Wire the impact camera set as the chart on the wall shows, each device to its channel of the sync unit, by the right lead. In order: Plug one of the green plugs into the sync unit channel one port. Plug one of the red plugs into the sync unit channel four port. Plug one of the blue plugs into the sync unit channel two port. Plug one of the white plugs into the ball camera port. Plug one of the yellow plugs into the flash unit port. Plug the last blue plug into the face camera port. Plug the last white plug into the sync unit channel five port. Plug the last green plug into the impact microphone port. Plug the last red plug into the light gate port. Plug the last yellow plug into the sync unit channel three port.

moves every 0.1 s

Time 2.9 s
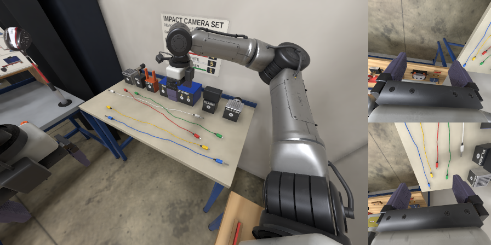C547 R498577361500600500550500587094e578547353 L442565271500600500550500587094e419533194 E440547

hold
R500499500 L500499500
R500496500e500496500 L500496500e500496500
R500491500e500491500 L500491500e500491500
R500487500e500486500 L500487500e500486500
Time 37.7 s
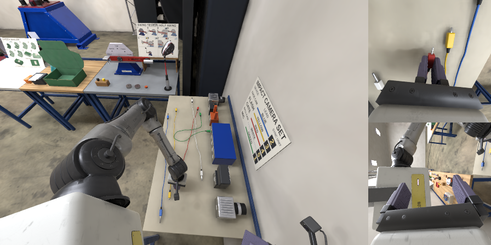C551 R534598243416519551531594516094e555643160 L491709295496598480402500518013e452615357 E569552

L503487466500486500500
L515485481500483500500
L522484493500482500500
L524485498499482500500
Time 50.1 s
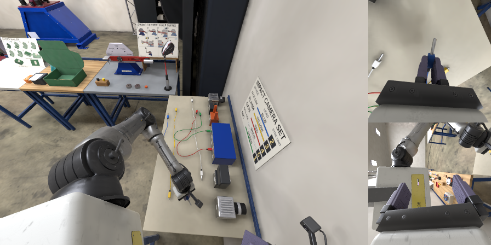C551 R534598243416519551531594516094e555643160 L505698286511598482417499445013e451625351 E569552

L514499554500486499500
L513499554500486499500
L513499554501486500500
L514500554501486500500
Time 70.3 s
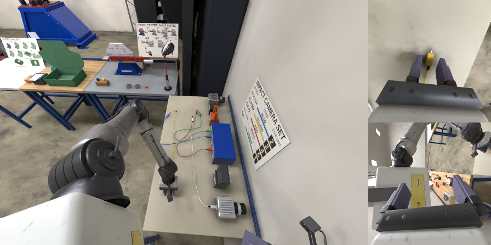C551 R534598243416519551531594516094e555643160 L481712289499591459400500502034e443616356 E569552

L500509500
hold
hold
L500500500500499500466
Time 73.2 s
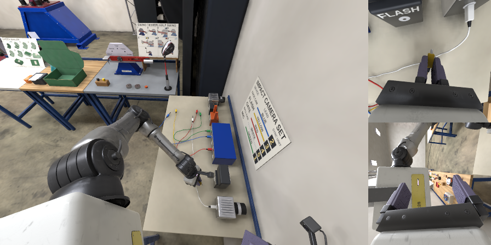C551 R534598243416519551531594516094e555643160 L522698300537591484461499408013e443622353 E569552

L520502509500481500500
L520503509500482500500
L522509511501483500500
L523515511501485500500
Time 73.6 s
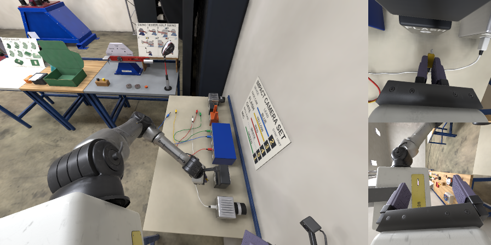C551 R534598243416519551531594516094e555643160 L531701305540591494487500401013e446629348 E569552

L521513508500490500500
L517508505500495500500
L510503502500498500500
hold
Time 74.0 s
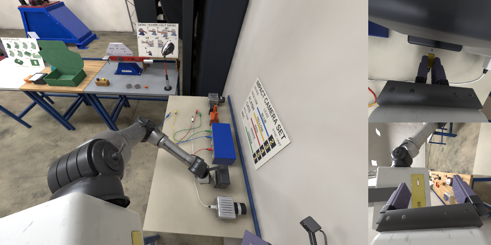C551 R534598243416519551531594516094e555643160 L537704307540591497494500400013e451633345 E569552

L500500500
hold
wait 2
L503500500
L506500500
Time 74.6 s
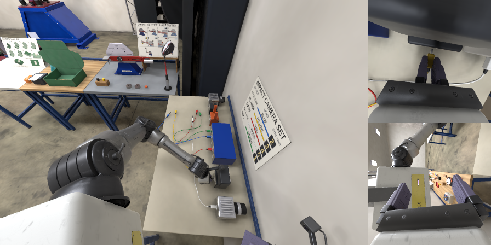C551 R534598243416519551531594516094e555643160 L537704307540591497494500400013e451634345 E569552

L507500499
L507500499
L509500499
L510499499
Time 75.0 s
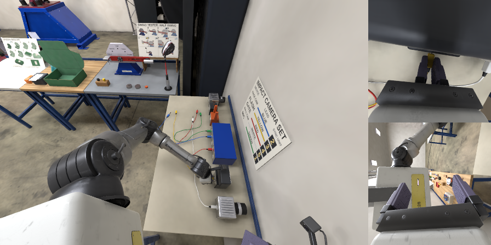C551 R534598243416519551531594516094e555643160 L539704307540592497494500400013e453634344 E569552

hold
L508500499500500498500
hold
hold
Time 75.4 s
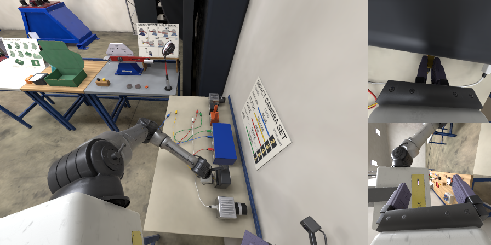C551 R534598243416519551531594516094e555643160 L540704307540592498494500400013e454634344 E569552

L512499499
L515499499
L515500499
hold
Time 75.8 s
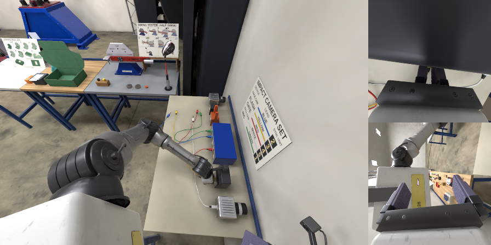C551 R534598243416518551530594516094e555643160 L541704306539592497494500400013e455635343 E569552

hold
hold
L506499500e501498501
L501499500500500498510e497497503
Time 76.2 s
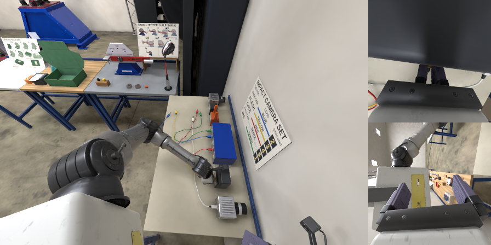C551 R534598243416519551531594516094e555643160 L540704307540592498494500400013e455635344 E569552

L500499500
hold
hold
hold
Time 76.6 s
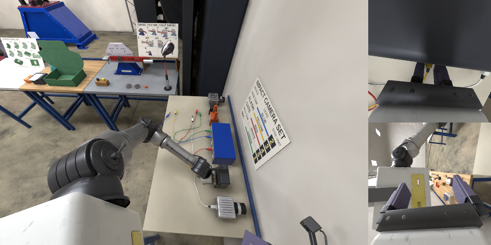C551 R534598243416519551531594516094e555643160 L540704306541591497494500400023e454634344 E569552

hold
hold
hold
L499501500
hold
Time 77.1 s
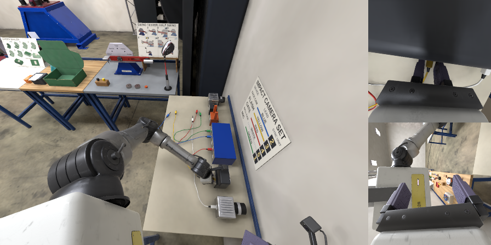C551 R534598243416519551531594516094e555643160 L540704307541591497494500400023e454634344 E569552

hold
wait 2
L499500500500500500477
hold
hold
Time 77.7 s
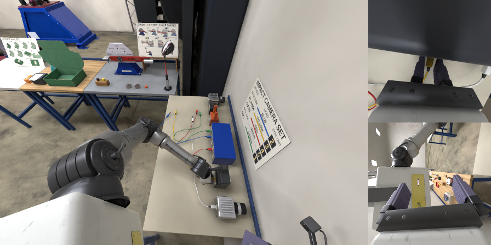C551 R534598243416519551531594516094e555643160 L540704307541591497494500400023e453634344 E569552

hold
hold
hold
hold
hold
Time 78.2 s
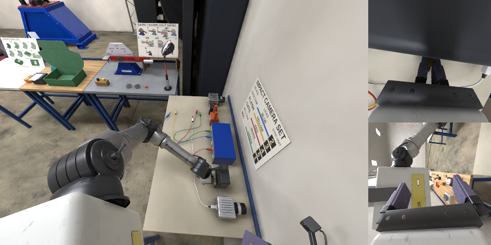C551 R534598243416519551531594516094e555643160 L540704307541591497494500400013e453634344 E569552

L506500500
L510500500
L511500500
hold
hold
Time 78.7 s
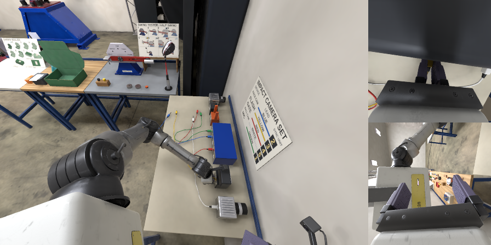C551 R534598243416518551530594516094e555643160 L540704307540592497494500400013e455634344 E569552

L507500500
L503500500
L500500500
L497500500
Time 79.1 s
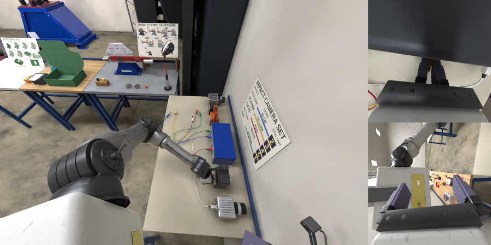C551 R534598243416519551531594516094e555643160 L540704307541591497494500400013e453634344 E569552

hold
L497500500
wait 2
L498500500500500500521
L499500500
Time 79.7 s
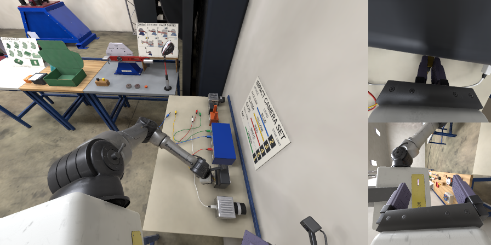C551 R534598243416519551531594516094e555643160 L540704307542591497494500400013e453634344 E569552

hold
hold
hold
hold
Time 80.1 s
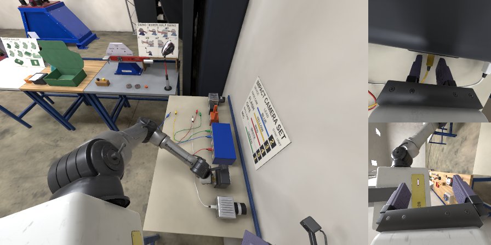C551 R534598243416519551531594516094e555643160 L539704307541591497494500400034e453634344 E569552

hold
hold
L488482501
L476464502
L466460503
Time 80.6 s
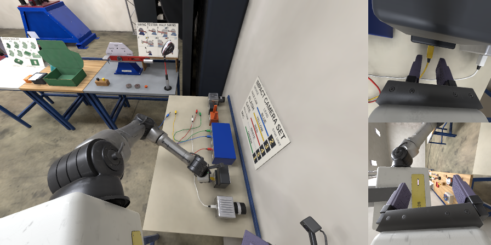C551 R534598243416519551531594516094e555643160 L535697307542591498494500400034e448630348 E569552

L462465505500501501500
L468469519503505506500
L475472536506509510500
L479472545508510513500
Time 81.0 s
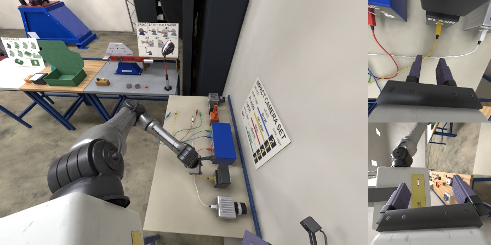C551 R534598243416519551531594516094e555643160 L521683315534594499487504401034e439614357 E569552

L477472545509508515500
L476472543510504516500
L475471543510502516500
L473470543511499516500
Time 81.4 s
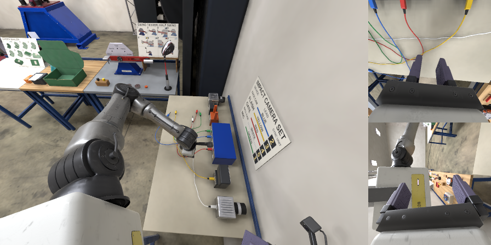C551 R534598243416519551531594516094e555643160 L511670334513599511477514404034e436597363 E569552

L471470542512497516500
L471470541512494515500
L471469540511492513500
L470468540511488510500
